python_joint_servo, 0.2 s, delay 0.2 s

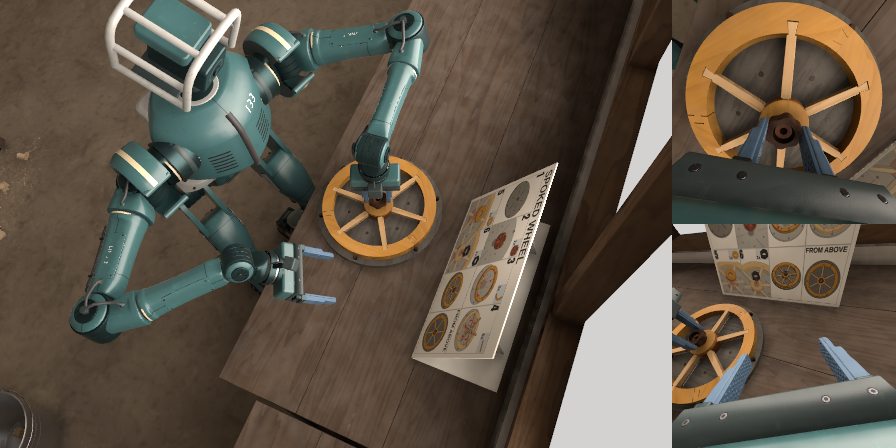R joints 93 59 -87 123 -106 46 27, 487 -109 935, 55 55 -62, 71 -71 0, 91. L joints 106 38 -101 109 -78 86 -162, 419 133 868, 0 1 -100, 78 63 0, 41. Torso joints 255. Base. Camera 889 -318 2081, -37 25 -90, 74 66 -12
right.servo_j([1.631, 1.035, -1.520, 2.154, -1.858, 0.801, 0.477])
right.gripper.move(0.091)
left.servo_j([1.849, 0.667, -1.760, 1.908, -1.367, 1.493, -2.822])
left.gripper.move(0.041)
torso.move(0.255)
base.move(0.000, 0.000, 0.000)

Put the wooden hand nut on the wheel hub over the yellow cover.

right.servo_j([1.631, 1.035, -1.520, 2.155, -1.858, 0.802, 0.478])
left.servo_j([1.844, 0.667, -1.762, 1.907, -1.373, 1.488, -2.831])
left.gripper.move(0.056)
